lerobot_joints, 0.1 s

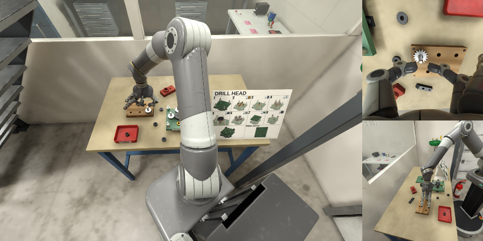R joints 32 40 32 100 -38 54 -61, 625 -67 86, 3 5 -100, 56 83 6, 21, tips 0 -24 158, 30 124 157, 0 21 160, -30 125 157. Torso joints 817. Base. Head -36 55. Camera -1 114 795, 46 -34 -82, -59 -81 0
{"j1.pos": 32.0, "j2.pos": 39.8, "j3.pos": 31.6, "j4.pos": 99.6, "j5.pos": -37.7, "j6.pos": 53.7, "j7.pos": -60.6, "grip.pos": 14, "thumb_x.pos": 0.0, "thumb_y.pos": -23.5, "thumb_z.pos": 157.6, "index_x.pos": 30.3, "index_y.pos": 124.5, "index_z.pos": 156.7, "middle_x.pos": 0.0, "middle_y.pos": 21.2, "middle_z.pos": 160.0, "ring_x.pos": -30.3, "ring_y.pos": 125.0, "ring_z.pos": 156.7, "t1.pos": 816.5, "forward.pos": 0.0, "left.pos": 0.0, "turn_left.pos": 0.0, "pan.pos": -36.1, "tilt.pos": 55.0}

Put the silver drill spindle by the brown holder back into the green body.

{"j1.pos": 32.1, "j2.pos": 39.6, "j3.pos": 31.6, "j4.pos": 100.1, "j5.pos": -37.6, "j6.pos": 52.9, "j7.pos": -60.3, "grip.pos": 14, "thumb_x.pos": 0.0, "thumb_y.pos": -23.6, "thumb_z.pos": 157.5, "index_x.pos": 30.3, "index_y.pos": 124.3, "index_z.pos": 156.9, "middle_x.pos": 0.0, "middle_y.pos": 21.6, "middle_z.pos": 160.5, "ring_x.pos": -30.3, "ring_y.pos": 125.2, "ring_z.pos": 157.0, "t1.pos": 816.5, "forward.pos": 0.1, "left.pos": 0.0, "turn_left.pos": 0.0, "pan.pos": -36.0, "tilt.pos": 55.0}
